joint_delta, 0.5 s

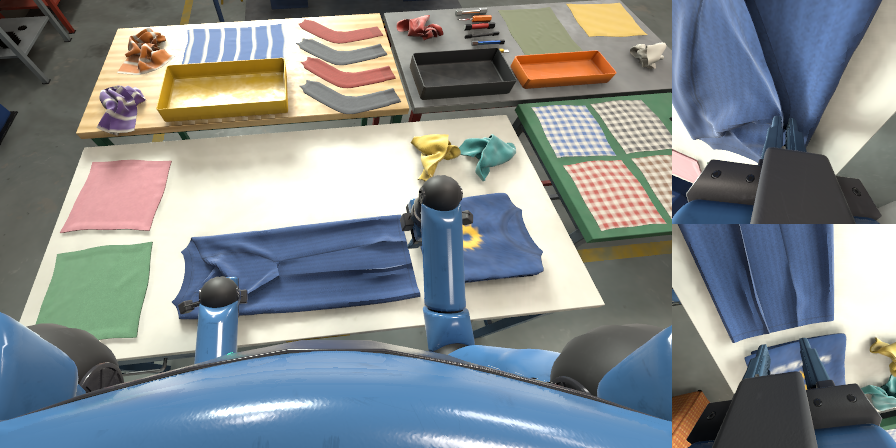R joints -3 1 118 1 -113 -93, 442 -196 957, 10 1 -99, 99 10 10, 44. L joints 7 -27 117 -10 -77 -90, 308 284 831, 20 20 -96, -97 -8 -22, 9. Torso joints 759. Base. Head 0 62. Camera 95 0 1666, 47 0 -88, 0 -100 0

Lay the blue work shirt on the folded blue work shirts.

R500500499500500500500 L457486543507443604531 B500500500
